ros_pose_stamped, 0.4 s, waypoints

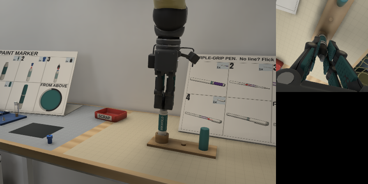R 692 -11 134, 6 10 -99, -75 -65 -11, 18. Camera 272 -453 269, 59 79 -18, 81 -59 2
pose: {position: {x: 0.6924, y: -0.0108, z: 0.1338}, orientation: {x: -0.907, y: 0.416, z: -0.007, w: 0.060}}
gripper: {position: 0.0178}

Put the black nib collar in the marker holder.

pose: {position: {x: 0.6914, y: -0.0119, z: 0.1356}, orientation: {x: -0.998, y: 0.036, z: -0.027, w: 0.053}}
gripper: {position: 0.0003}
